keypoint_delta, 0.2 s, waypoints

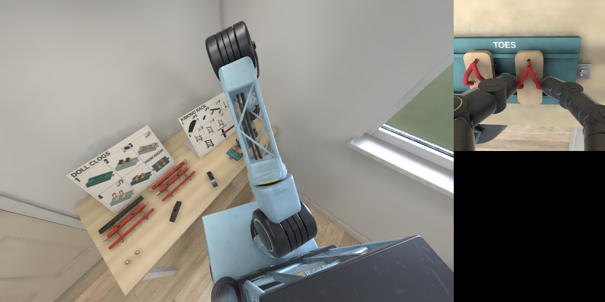R 115 845 699, -7 100 -3, 70 7 71, 26, tips 0 -25 176, 30 106 171, 0 23 178, -30 105 170. Base. Camera 906, 0 81 59, 100 0 0

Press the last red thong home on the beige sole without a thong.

R500500501510501511489499490t500505499m500493498r500500500
